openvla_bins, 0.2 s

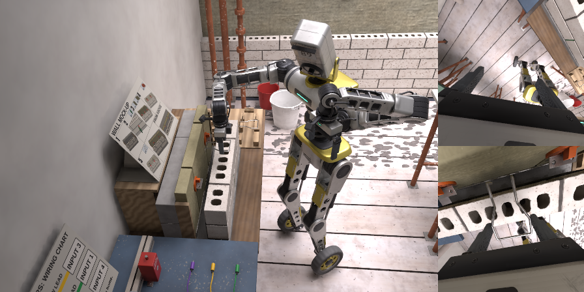R 17 -5 1739, 8 74 67, 12 -67 73, 80. L 357 0 1332, 8 75 66, -45 -57 69, 110. Base. Camera 1470, -8 -74 -66

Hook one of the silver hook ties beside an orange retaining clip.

125 151 104 128 128 128 166 128 128 128 128 128 128 255 128 128 128
